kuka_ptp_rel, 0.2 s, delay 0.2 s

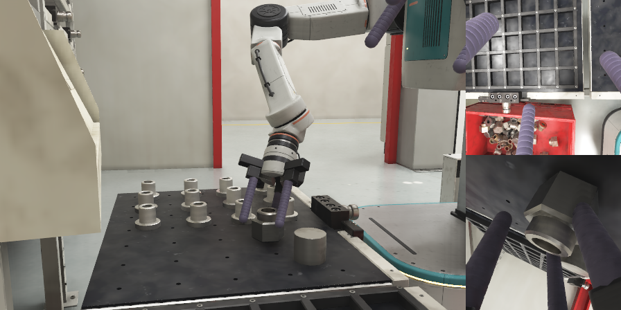R joints 87 7 57 97 28 35 -32, 529 198 368, 31 55 -77, -38 -67 -63, 66. L joints 136 122 72 141 35 111 -6, 418 506 694, 58 15 -80, 22 -97 -2, 116. Torso joints 358. Camera 666 1004 651, -9 -98 -18, -100 10 -1

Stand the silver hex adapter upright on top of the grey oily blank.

R: PTP_REL {A1 2.76, A2 -1.11, A3 0.89, A4 1.55, A5 2.41, A6 1.37, A7 0.01}
R: GRIP(25.9)
L: PTP_REL {A1 0.00, A2 -0.05, A3 -0.03, A4 -0.01, A5 -0.01, A6 0.00, A7 0.03}
